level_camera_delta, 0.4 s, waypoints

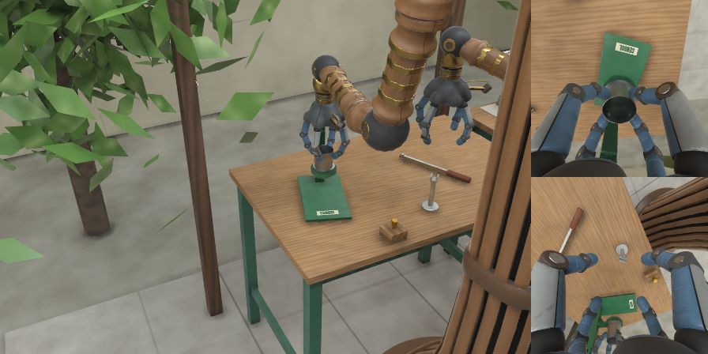R 503 796 1474, 0 100 0, -78 0 -63, 109, tips 0 -65 179, 65 0 179, 0 64 179, -64 0 179. L 154 886 1536, 0 100 0, -48 0 -88, 54, tips 0 36 179, 37 0 179, 1 -37 179, -37 0 179. Base. Camera 1854, -2 54 84, 100 4 0

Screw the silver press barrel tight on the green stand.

R500500500500500500501t500500500i500500500m500500500r499500500 L500500500500504500486t500493497i491501497m502512496r513497495 B500500500
